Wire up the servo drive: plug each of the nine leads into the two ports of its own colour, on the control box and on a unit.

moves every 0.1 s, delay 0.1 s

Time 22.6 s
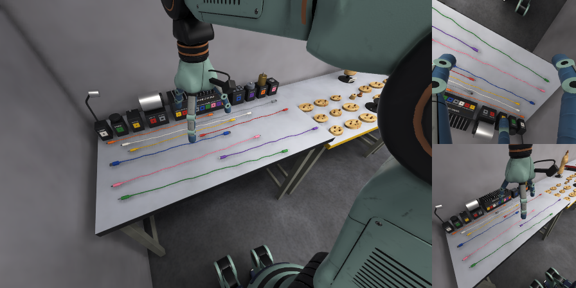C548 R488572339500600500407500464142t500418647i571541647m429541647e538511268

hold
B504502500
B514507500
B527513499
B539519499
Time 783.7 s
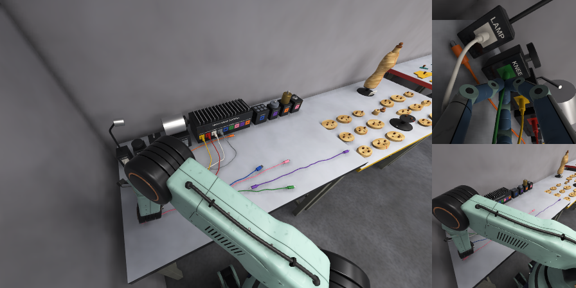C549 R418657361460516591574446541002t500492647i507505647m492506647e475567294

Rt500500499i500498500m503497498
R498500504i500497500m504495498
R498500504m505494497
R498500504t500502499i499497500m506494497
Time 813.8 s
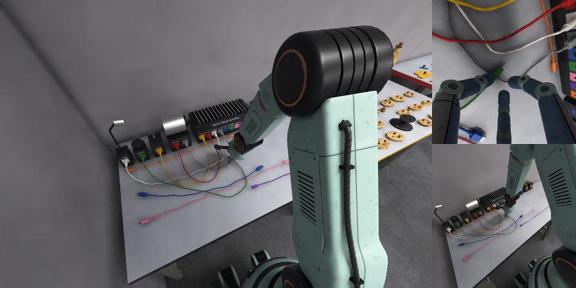C549 R522656373489588546552466578022t500475647i513508647m487508647e536524303

R503502495511490508500
R504502495511490509500
R504503495510491510500
R504505496509492511500
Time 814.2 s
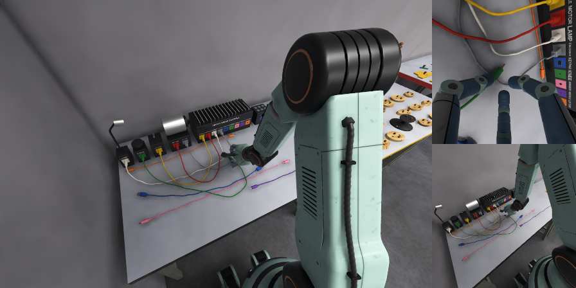C549 R523656371471577557545458579022t500475647i513508647m487508647e540526305

R503506497508493512500
R503507497508494513500
R503507497506495512500
R502506498504496510500
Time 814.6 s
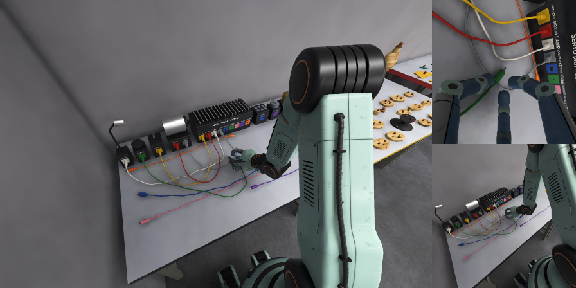C549 R524658370452563562545457578022t500475647i513508647m487508647e547533314

R501506499503498507500
R501505500502499504500
R500503500
hold
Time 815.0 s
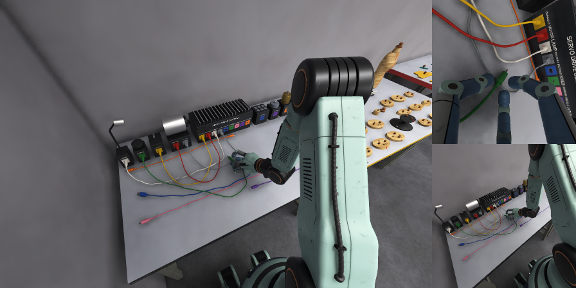C549 R524660370445556562546458578022t500475647i513508647m487508647e552539320

hold
Rt500511500i503501500m502499500
hold
Rt500509500m501499500
hold
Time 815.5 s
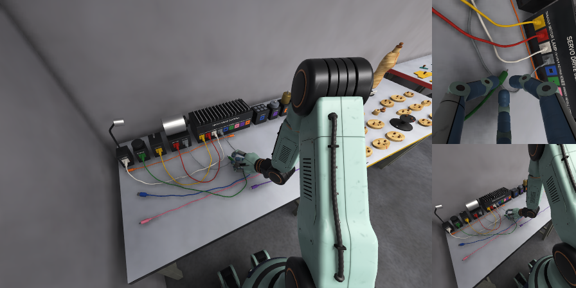C549 R524660370445556562546458578016t500484647i515509647m488507647e552539320

hold
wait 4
R500502499
R500504499
R499506500
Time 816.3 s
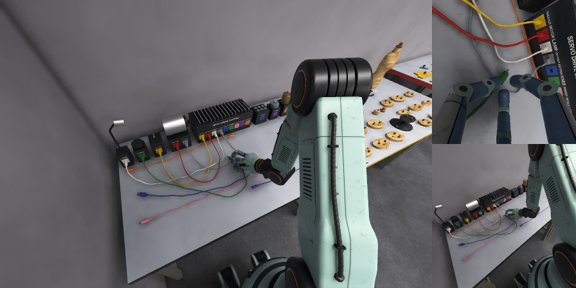C549 R524661369445556562546458578015t500486647i516509647m488507647e552540321

R499506500
R500505500
R501504500
R500503500
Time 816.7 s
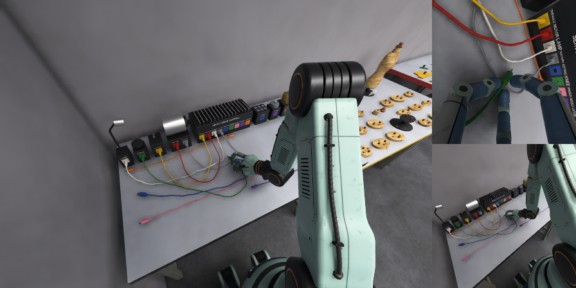C549 R524663369445556562546458578015t500486647i516509647m488507647e552542322

R500502500
R500501500
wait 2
Rt500501500
R501500500
hold
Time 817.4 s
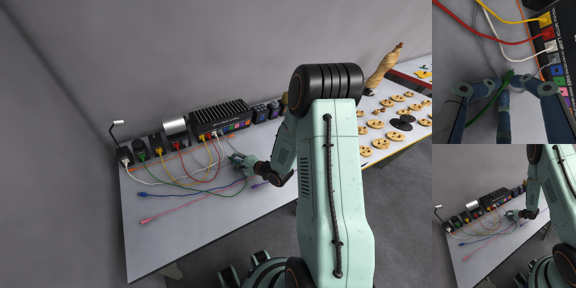C549 R524664369445556562546458578015t500487647i516509647m488507647e552543323

hold
Rt500499500
R500499500
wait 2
Rt500506500i491495500m505497500
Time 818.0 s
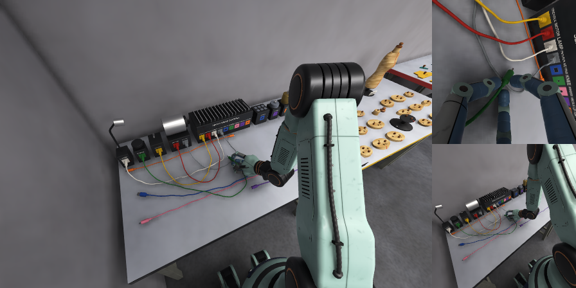C549 R524664369445556562546458578015t500486647i516509647m488507647e552542323

hold
hold
hold
hold
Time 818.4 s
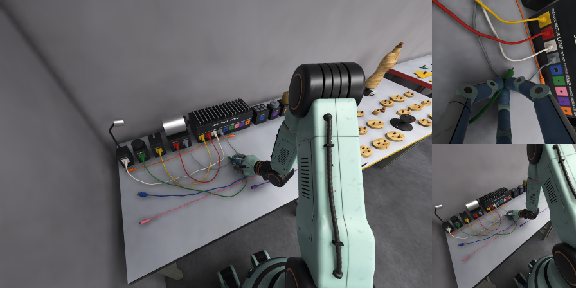C549 R524664369445556562546458578004t500490647i508505647m491505647e552542323

hold
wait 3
R500499500
R500497500
R501495500
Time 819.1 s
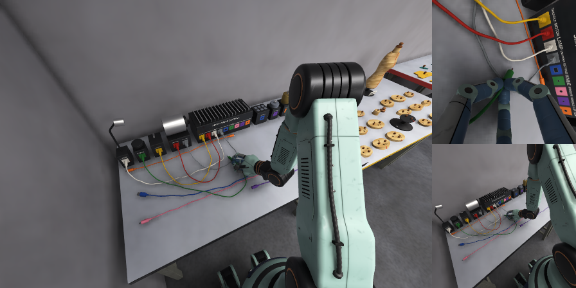C549 R524663369445556562546458578003t500490648i507504647m491505648e552542323

R501493500501500501500
R501491499504500504500
R502490498506500505500
R502491499506500505500
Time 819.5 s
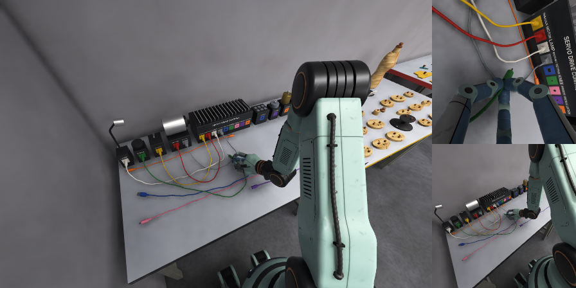C549 R525660369443552564548457577003t500490648i507504647m491505648e553541322

R501493499505500504500
R501496500503500503500
R501498500502500502500
hold
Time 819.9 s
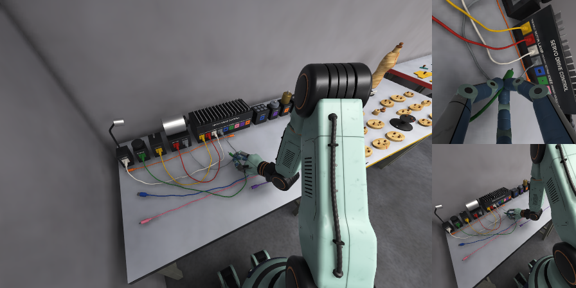C549 R525657369441545567550455574003t500490648i507504647m491505648e555542323

hold
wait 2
R499499502
R499497504500501500500
R500495508501503500500
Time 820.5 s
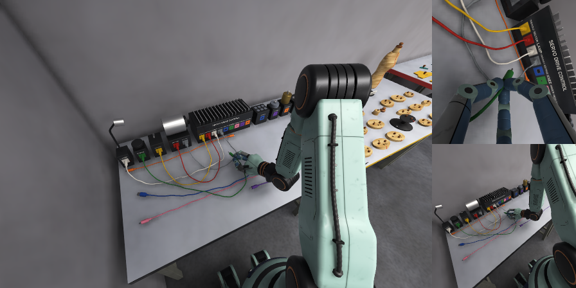C549 R525657369441544567550455574003t500490648i507504647m491505648e555543323

R500493512502504500500
R501492516502506501500
R502491518503507501500
R503493519503507500500
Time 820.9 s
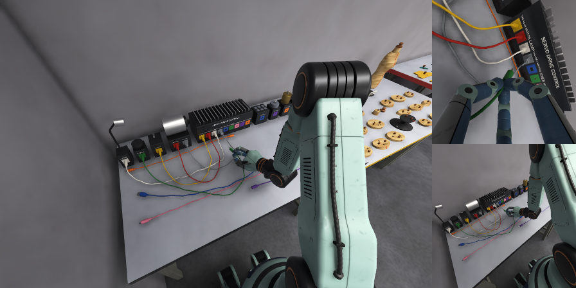C549 R525654374445542572555454569003t500490648i507504647m491505648e553541322

R503496520503507500500
R504499521503506500500
R505500521502505500500
R507501521501504500500
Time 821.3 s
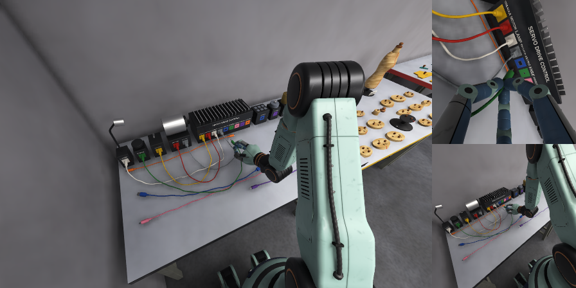C549 R527652384452538579561451562003t500490648i507504647m491505648e551542322

R508501521501503500500
R508502520502503500500
R506502520502504500500
R504503520501504500500
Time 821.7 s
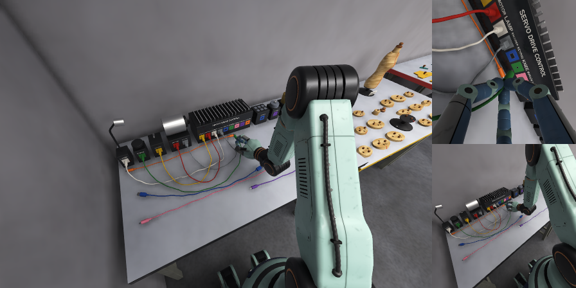C549 R530652393456537582565450557003t500490648i507504647m491505648e551545324

R502504520501504500500
R498507520501503500500
R494509518
R494507514
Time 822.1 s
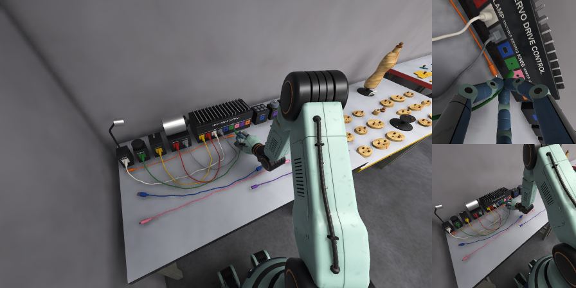C549 R531654402460535585568449553003t500490648i507504647m491505648e550549327

R496504510
R498501508
R498501505
R499501502
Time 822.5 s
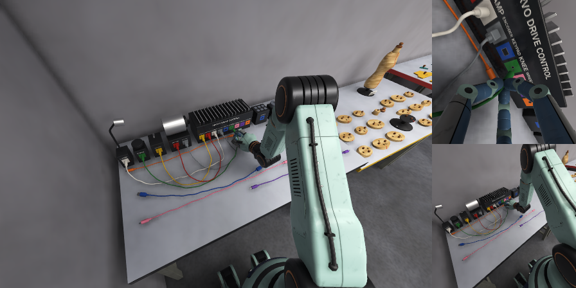C549 R529656407460535585568449553003t500490648i507504647m491505648e549551329

Rm503498499
Rm502498499
Rm504498498
Rm505496497
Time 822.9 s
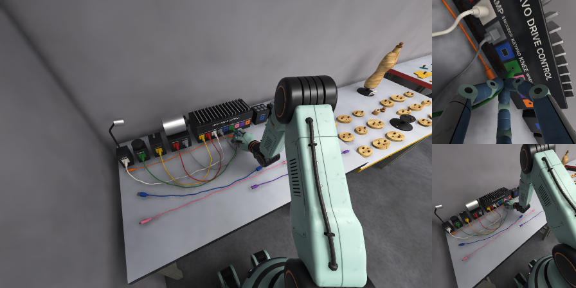C549 R529657408460535585568449553003t500490648i507504647m491505648e548552329

R499500500m507495496
R498501500m508495495
R497501501m509494494
Rm510494494
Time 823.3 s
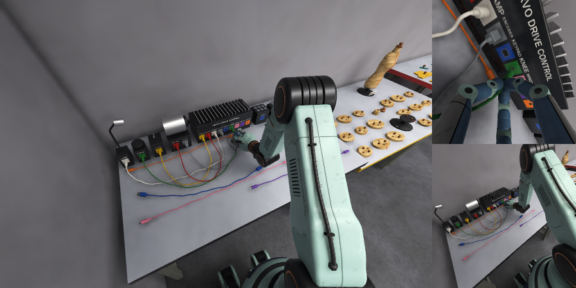C549 R528657408460535585568449553003t500490648i507504647m492505647e548552329

R499500501m511493493
Rm512493493
Rt500502499
Rt500503498m512493493
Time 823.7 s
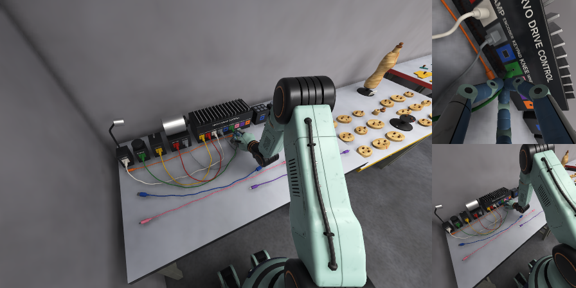C549 R528657408460535585568449553002t500490647i508504647m493504647e548552329

Rt500505498
R500500500501499500500t500506497m513494493
R501499500502498501500t500507496
R501499500503498501500t500508496m513495493
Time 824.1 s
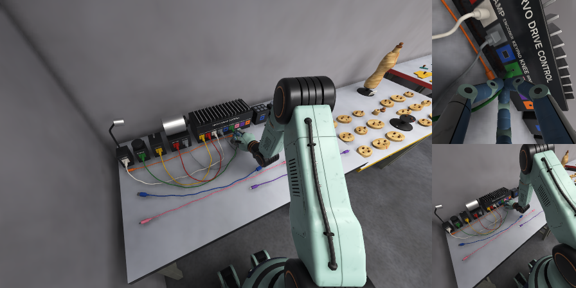C549 R528657408459534585567448553001t500491647i508504647m493504647e548552329

R502499500504497501500t500509496m512495493
R502499500503497501500t500510495
R502499500503497501500m511495493
Rm510494493
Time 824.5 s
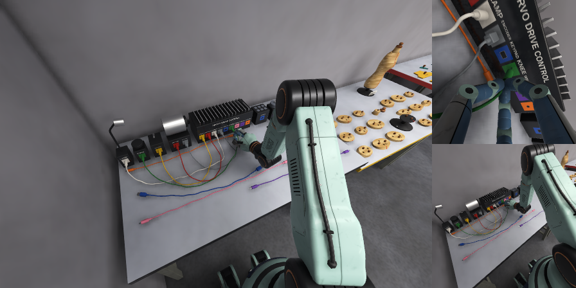C549 R528656408456530585566447553000t500492647i508505647m494505646e550554330

R500501500501498500500i498499499
Rt500508495i498498499m509493494
hold
hold
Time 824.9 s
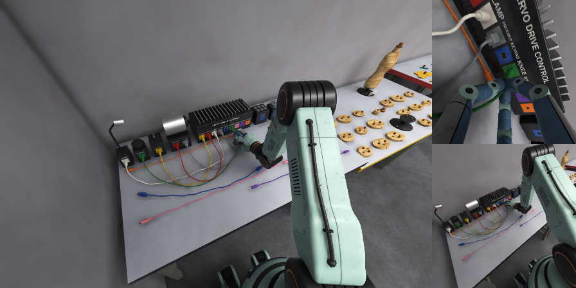C549 R528656408453528584565446554000t500493646i507504647m494505646e551555331

R500500500499502500500
R500500500498504500500
R499500500497506499500
R499500500496507499500
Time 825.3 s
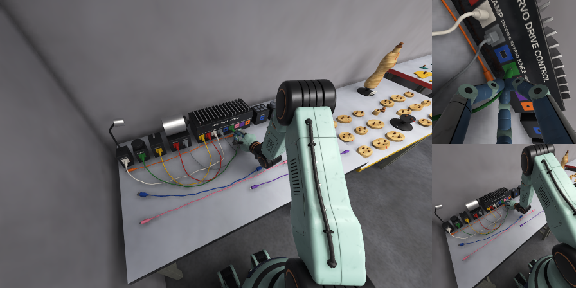C549 R529656408457530585567447552000t500492646i507504647m494505646e550555331

R499500499496506499500
R499500499496505499500
R499500500497504499500
hold
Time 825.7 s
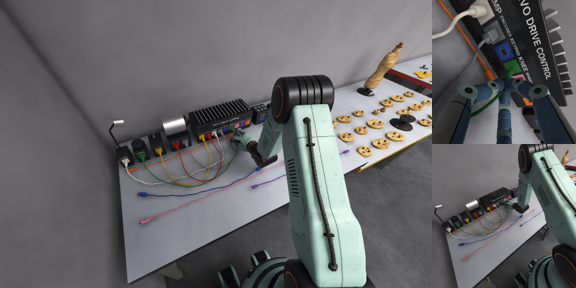C549 R528657408465536587570449550000t500492646i507504647m494505646e546551329

R500500500499501500500
R500500500
hold
hold
R500498500
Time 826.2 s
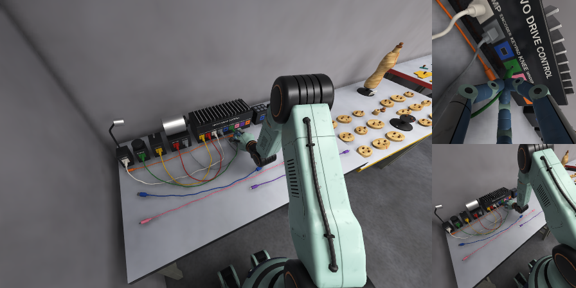C549 R528657408466537587571450549000t500492646i507504647m494505646e546551328

R500497500
R500498501
hold
R499500502
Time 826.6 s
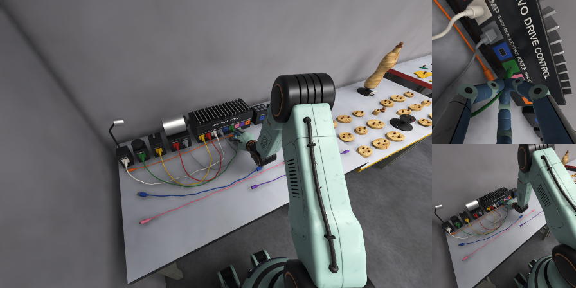C549 R528656408466537587571450549000t500492646i507504647m494505646e546550328

R498500502
R498501503
R499501503
hold
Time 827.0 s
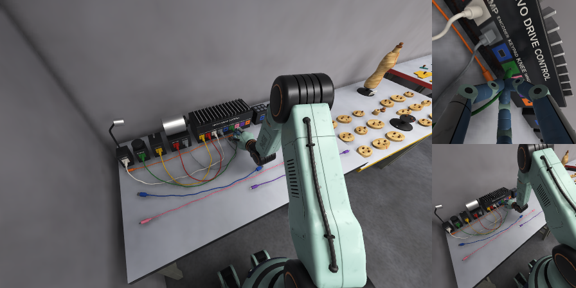C549 R528656409466537587571450549000t500493646i507504647m494505646e545550328

hold
R499500501501500500500
R499500501502500501500
R500500501502500501500
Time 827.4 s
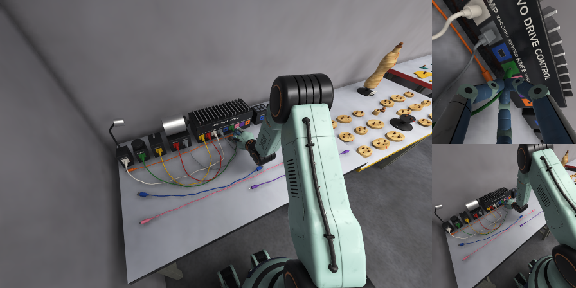C549 R528656409466537587571449549000t500492646i507504647m494505646e545551328

R500500502502499501500
R500501502502499501500
R500502502502499501500
R499502502502499500500t500499501i500501500m499499501
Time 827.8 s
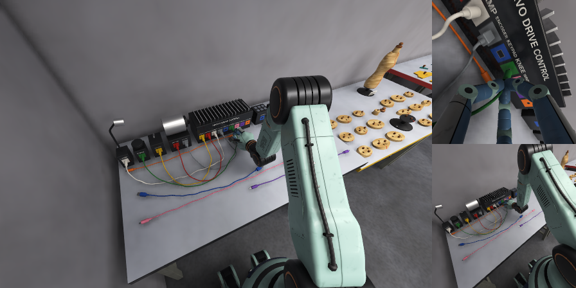C549 R528656410465533587571449548000t500493646i507504647m494505646e546552329

R499501502503500500500m498498502
R499500502503500501500t500499502
R499500502502499501500m500497501
R500500502502499501500t500503499i500499500m502496499
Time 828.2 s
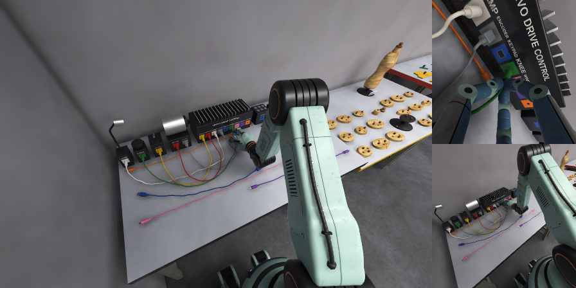C549 R527657410464530588571448547003t500490648i507505647m491505648e546554330

R500500502502499501500t500506497m504496498
R499500502502499501500t500508495m505497496
R499500503502500501500t500509493m505498495
R500500503502500501500t500510492
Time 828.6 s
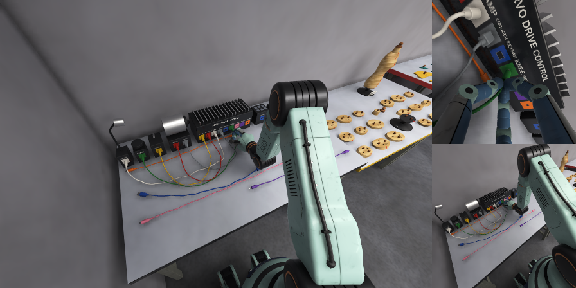C549 R527656410462527589571448547002t500491648i507504647m492504648e547556331

R500500502502499501500t500510492m506497495
R500501501502499501500m506495496
R500501501502500501500
R500501501502500501500
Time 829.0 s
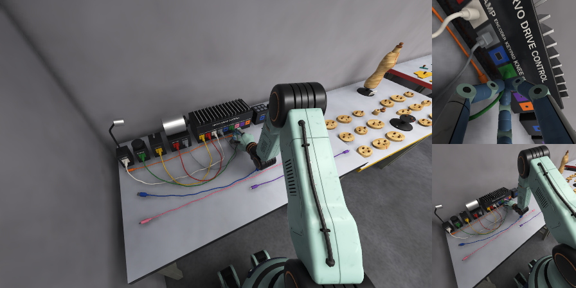C549 R527656410461524589572447546001t500493644i507504647m492506645e547557332

R500501501502499500500
R500501501502499500500
R499500501502499501500
R499500502502499501500
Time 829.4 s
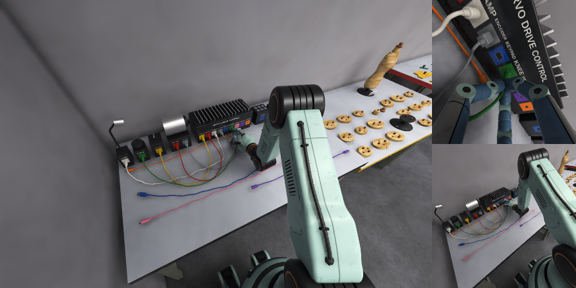C549 R527657411461522589572447545001t500493644i507504647m492506645e547559333

R500500502502500501500
Rt500499503m501497502
Rt500498505m503494501
R499500501t500501504i499500500m506492500
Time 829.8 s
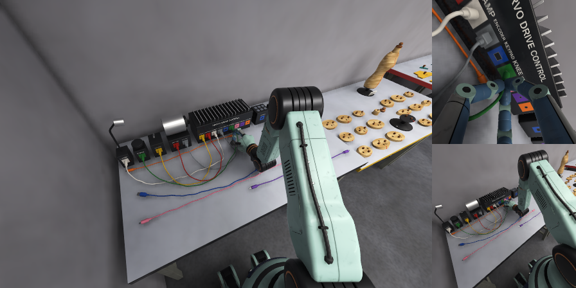C549 R527657411460519590572447544002t500492645i507504647m492506646e548561334

Rt500501504m506491499
Rt500503501m508491497
Rt500505497m508491494
hold
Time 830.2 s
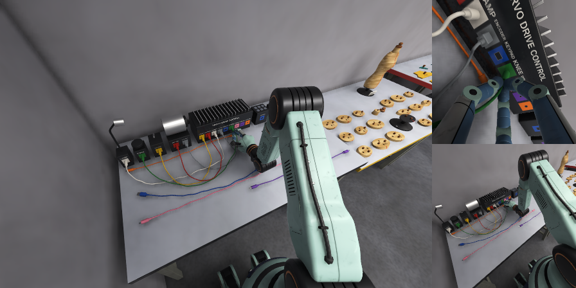C549 R527657410460519590572447544002t500489651i507504647m492503649e548560334

hold
R498501504
R498501504
R497500505
